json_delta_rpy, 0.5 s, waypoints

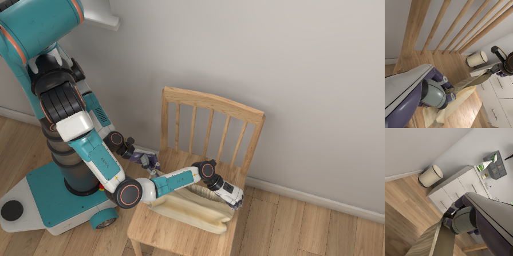R 477 -554 587, -2 -38 -92, 69 -67 26, 0, tips 19 49 121, 23 62 122, 6 48 123, -8 29 64, -17 30 57. L 270 -293 583, 8 -97 -22, -82 -19 54, 0, tips 16 -40 123, 24 -52 120, 4 -47 123, -8 -28 64, -17 -31 56. Camera 41 -901 2142, 26 41 -88, 88 -48 3

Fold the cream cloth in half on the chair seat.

{"right": {"position": {"x": 26.2, "y": 24.8, "z": -32.4}, "rotation": {"roll": -1.1, "pitch": 2.2, "yaw": 2.7}, "thumb": {"thumb_x": -0.9, "thumb_y": 15.2, "thumb_z": -8.0}, "index": {"index_x": -1.0, "index_y": -6.7, "index_z": -1.7}, "middle": {"middle_x": -0.4, "middle_y": -9.0, "middle_z": -5.4}, "ring": {"ring_x": -0.2, "ring_y": 0.3, "ring_z": -1.1}, "little": {"little_x": 0.5, "little_y": 0.0, "little_z": 0.7}}, "left": {"position": {"x": 23.2, "y": 22.6, "z": -26.3}, "rotation": {"roll": -5.5, "pitch": 6.1, "yaw": 5.8}, "thumb": {"thumb_x": 1.7, "thumb_y": -21.2, "thumb_z": -9.6}, "index": {"index_x": -1.9, "index_y": 8.2, "index_z": -3.0}, "middle": {"middle_x": 1.1, "middle_y": 8.7, "middle_z": -4.7}, "ring": {"ring_x": -0.2, "ring_y": 0.0, "ring_z": -0.3}, "little": {"little_x": 0.4, "little_y": -0.1, "little_z": 0.5}}}
